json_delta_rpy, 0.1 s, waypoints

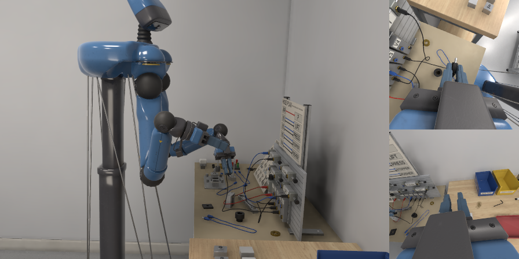R 378 -467 497, 92 13 -37, 14 -99 0, 19. L 443 12 266, 18 -57 -80, -97 -24 -4, 14. Base. Camera 286 -1824 785, -1 99 -17, 100 1 3

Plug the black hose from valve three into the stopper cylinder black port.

{"right": {"position": {"x": 0.5, "y": -0.1, "z": 0.4}, "rotation": {"roll": 0.0, "pitch": 0.4, "yaw": 0.0}}, "left": {"position": {"x": 49.3, "y": 60.6, "z": 10.0}, "rotation": {"roll": 0.8, "pitch": -4.4, "yaw": 26.0}, "grip": 0.00}, "base": {"forward": 0.1, "left": 0.3, "turn_left": 0.0}}
